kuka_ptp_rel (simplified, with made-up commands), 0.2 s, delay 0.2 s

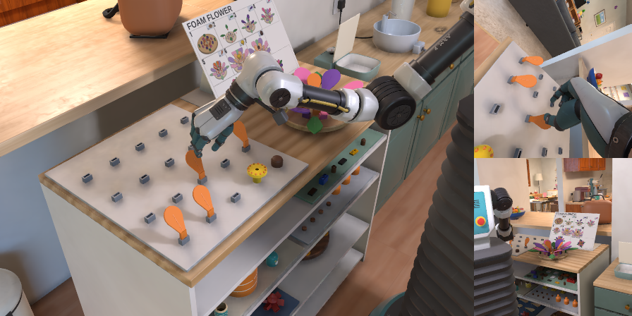R joints 36 11 79 2 -71 -23, 632 -357 141, 12 -37 -92, 97 23 3, 15, tips 15 25 124, 15 68 126, 6 43 74, -10 40 66, -21 39 59. Torso joints 397. Base. Camera 929 490 774, -32 -74 -59, -91 41 -2

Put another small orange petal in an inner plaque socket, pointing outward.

PTP_REL {A1 -0.07, A2 0.09, A3 0.11, A4 0.11, A5 -0.02, A6 0.01}
SET_base({forward 13.7, left 3.9, turn_left 3.59})
